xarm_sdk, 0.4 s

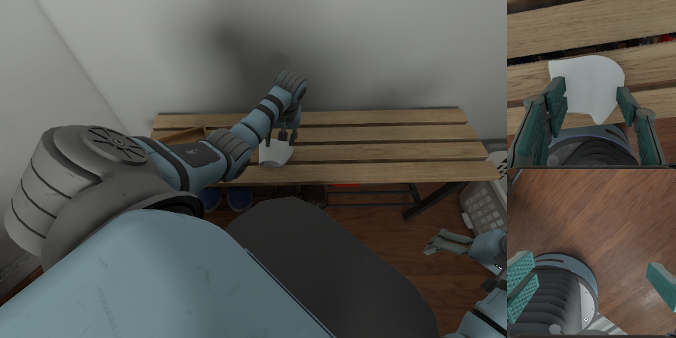R 455 -212 599, 0 0 -100, 0 -100 0, 120. L 487 324 541, 4 6 -100, 60 -80 -3, 60. Camera 83 47 1188, 36 35 -86, 69 -72 -1
right.set_servo_cartesian([454.8, -211.5, 599.0, 180.0, 0.2, 0.0])
right.set_gripper_position(850)
left.set_servo_cartesian([486.6, 324.4, 541.3, -178.5, -4.2, 36.6])
left.set_gripper_position(426)

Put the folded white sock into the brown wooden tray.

right.set_servo_cartesian([454.7, -211.4, 599.1, 180.0, 0.1, 0.0])
left.set_servo_cartesian([471.8, 344.1, 549.3, -181.5, -1.7, 42.1])
